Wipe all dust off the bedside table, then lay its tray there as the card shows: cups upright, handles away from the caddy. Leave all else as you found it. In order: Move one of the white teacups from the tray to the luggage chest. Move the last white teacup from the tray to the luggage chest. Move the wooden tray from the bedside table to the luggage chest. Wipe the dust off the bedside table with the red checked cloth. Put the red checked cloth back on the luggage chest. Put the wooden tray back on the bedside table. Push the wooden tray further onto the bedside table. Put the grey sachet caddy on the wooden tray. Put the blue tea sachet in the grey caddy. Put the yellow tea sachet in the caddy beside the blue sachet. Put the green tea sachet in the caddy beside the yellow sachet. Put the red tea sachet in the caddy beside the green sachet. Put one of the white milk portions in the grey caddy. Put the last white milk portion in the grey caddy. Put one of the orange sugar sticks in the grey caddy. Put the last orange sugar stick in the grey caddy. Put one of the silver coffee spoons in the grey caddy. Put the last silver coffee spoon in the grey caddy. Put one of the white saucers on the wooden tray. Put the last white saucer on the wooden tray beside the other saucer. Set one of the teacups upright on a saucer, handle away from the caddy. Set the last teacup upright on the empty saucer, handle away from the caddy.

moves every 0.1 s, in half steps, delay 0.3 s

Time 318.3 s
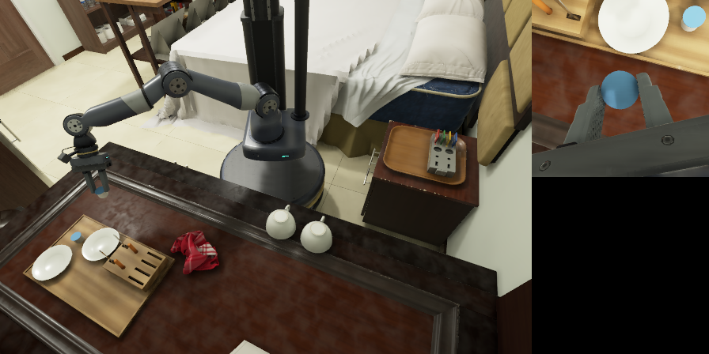C549 R344684397504587451400500492035e419620462

hold
hold
hold
R506498499
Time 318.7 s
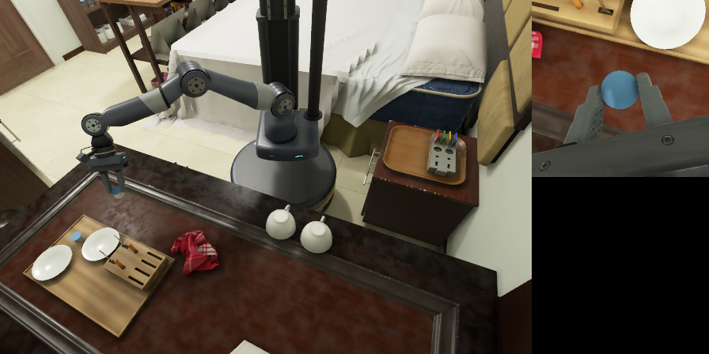C549 R353684396504587451400500492035e426620462

R520498497500498500500
R539496492
R568496483500496500500
R591498478500492500500
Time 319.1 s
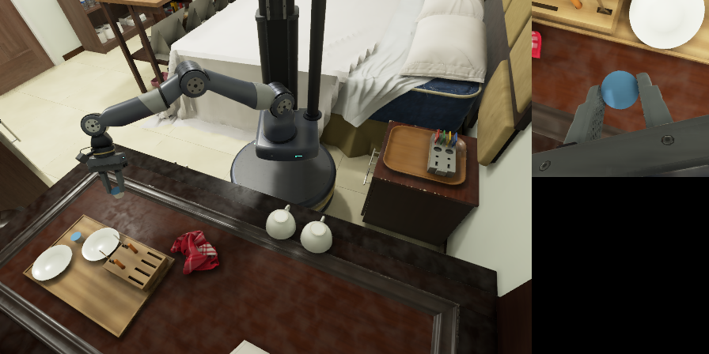C549 R353684396504587451400500492035e426620462

R611500478500490500500
R626500479500490500500
R634498481500488500500
R635498483500488500500
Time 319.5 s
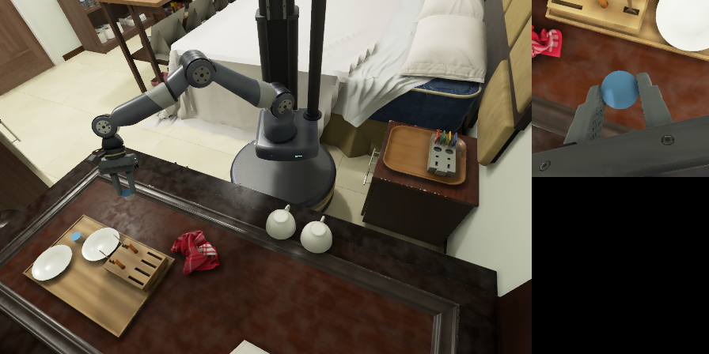C549 R366684393506587451401500489035e434610461

R632502484501488498500
R635504483501488498500
R635504486501488498500
R636504489500488500500
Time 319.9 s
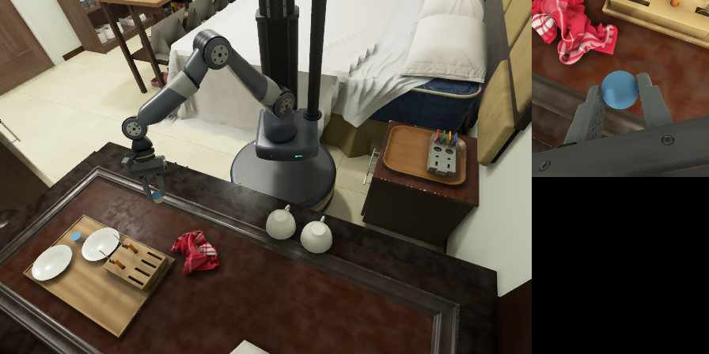C549 R394684389509587451402500481035e450596462

R636504492498488499500
R636504495498488499500
R635506496501488498500
R637508497501488498500
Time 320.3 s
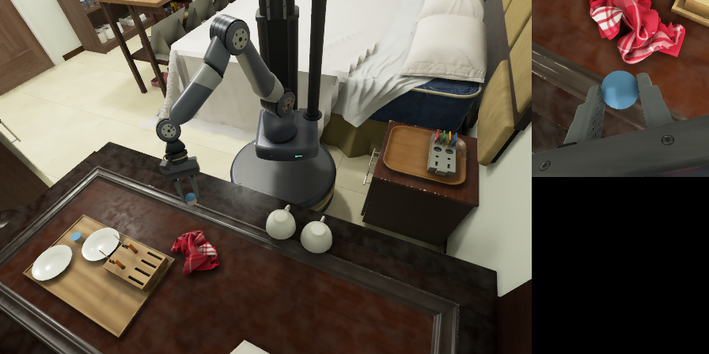C549 R427686386514587453404500471035e468586465

R633508499500488500500
R632506501498488499500
R635506503498486499500
R634506508500486497500
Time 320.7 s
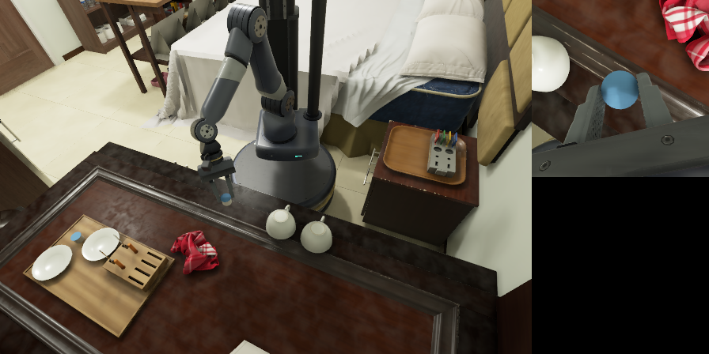C549 R453687386518587454407500464035e478583468

R633510512501488498500
R635512516500488500500
R636512519498488499500
R631510518500488497500
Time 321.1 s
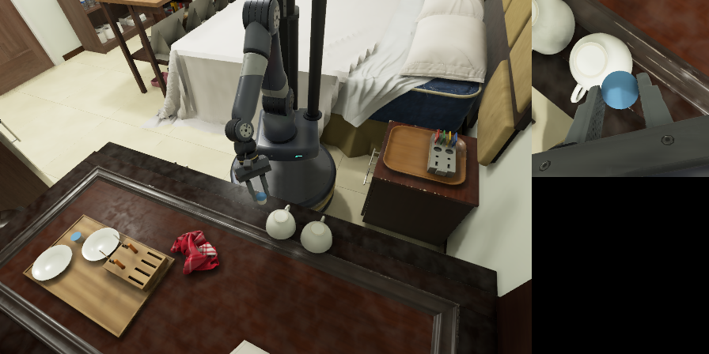C549 R482689387522587455410500456035e488580471

R632510521501486498500
R628512526501486498500
R629514531500488497500
R629514534500488497500
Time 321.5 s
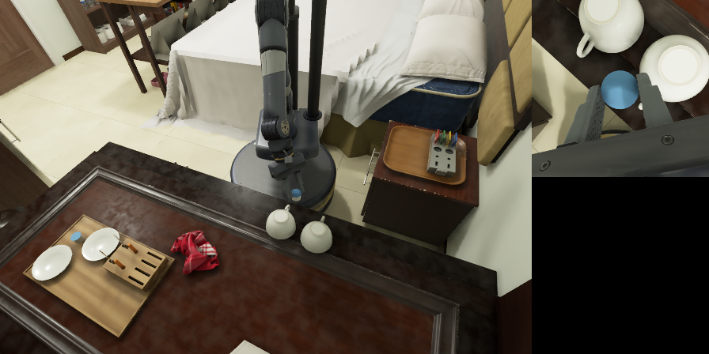C549 R511692391526587457414500448035e496579474

R632514537501486498500
R631514538500486500500
R632516541498488499500
R631518545500488497500
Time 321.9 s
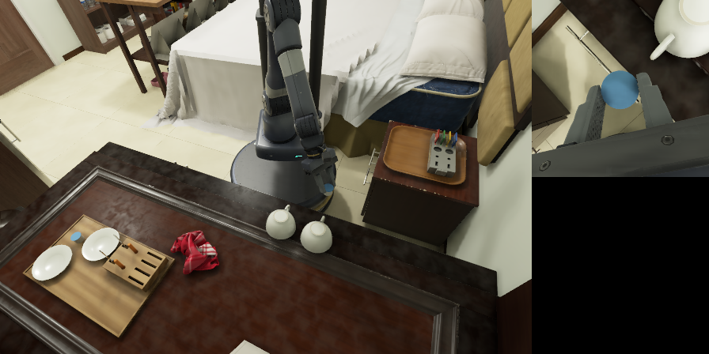C549 R539695398530587460420500441035e503580473

R628520546501488498500
R626520549501488498500
R626518552501486498500
R624516555501488498500
